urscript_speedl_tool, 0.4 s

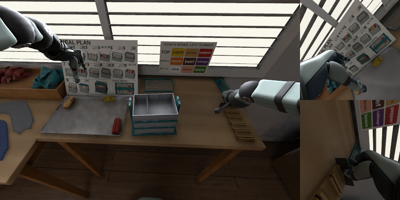R 404 480 438, 47 88 9, -1 -10 100, 0, tips 13 33 104, 20 45 105, 5 45 105, -8 34 54. L -273 283 421, -1 100 -1, 5 -1 -100, 54, tips 12 6 104, 13 -83 106, 5 -36 62, -8 -34 55. Base. Head 3 46. Camera 514, 0 72 70, 100 0 0

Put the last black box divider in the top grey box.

speedl(in_tool([-0.011, -0.001, -0.062, -0.06, 0.00, -0.07]), a=5) # right
rq_move(255) # right
set_thumb([0.000, 0.008, -0.003]) # right
set_index([-0.001, -0.003, -0.001]) # right
set_middle([0.000, -0.003, -0.001]) # right
set_ring([0.000, 0.000, -0.006]) # right
speedl(in_tool([0.000, 0.000, 0.000, 0.00, 0.00, 0.00]), a=5) # left
rq_move(85) # left
set_thumb([0.000, 0.000, 0.000]) # left
set_index([0.000, 0.000, 0.000]) # left
set_middle([0.000, 0.000, 0.000]) # left
set_ring([0.000, 0.000, 0.000]) # left
set_base([0.000, 0.000, 0.000])
set_head([0.00, 0.00])
